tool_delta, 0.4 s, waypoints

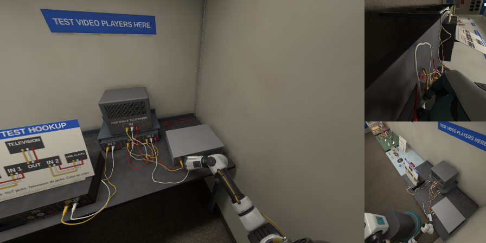R 38 641 493, -31 61 73, -92 -1 -38, 0, tips 15 37 124, 16 59 126, 7 45 64, -10 43 56, -22 42 51. Base. Head -21 32. Camera 688, 0 56 83, 100 -1 0

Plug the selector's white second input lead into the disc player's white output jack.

R499501501500500500499t501508498i501490497m500500500r500500500l500500500 B499500500
